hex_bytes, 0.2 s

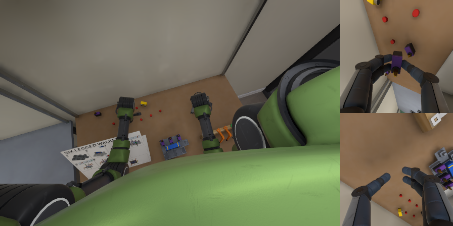R 164 834 371, -2 100 -4, -28 -4 -96, 25, tips 0 -22 146, 12 21 147, -12 21 147. L -298 870 332, -36 86 35, 13 42 -90, 15, tips 0 17 145, 12 -15 146, -12 -15 146. Base. Camera 1006, 0 93 38, 100 0 0

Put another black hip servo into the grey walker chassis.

800800800800800800CC78008008008008008008008008009EF94768B74274D545FF6800800800800800800800800800800800800
